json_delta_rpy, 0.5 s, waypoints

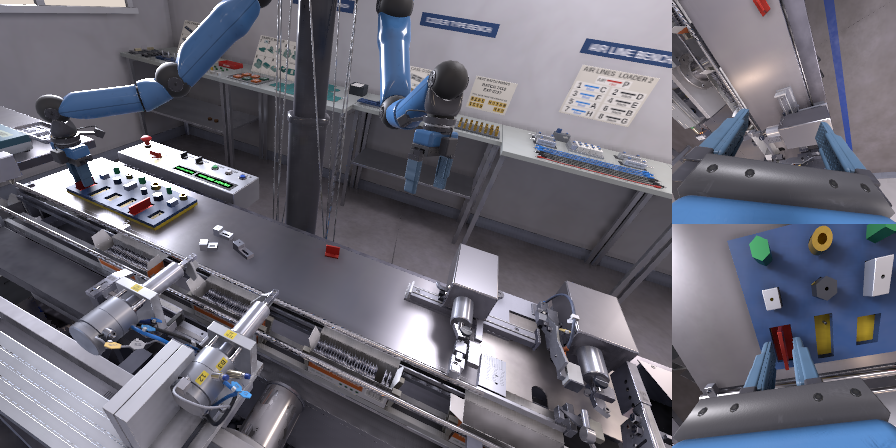R 223 -751 943, -4 3 -100, 58 81 0, 27. L 661 161 1185, 21 -2 -98, -38 92 -10, 94. Base. Camera 1265 -221 1523, -78 23 -58, 20 97 12

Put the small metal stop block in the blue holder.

{"right": {"position": {"x": 3.7, "y": 3.8, "z": 16.6}, "grip": 0.38}, "left": {"position": {"x": 0.3, "y": 0.1, "z": 0.0}}, "base": {"forward": -0.1, "left": 0.0, "turn_left": 0.0}}
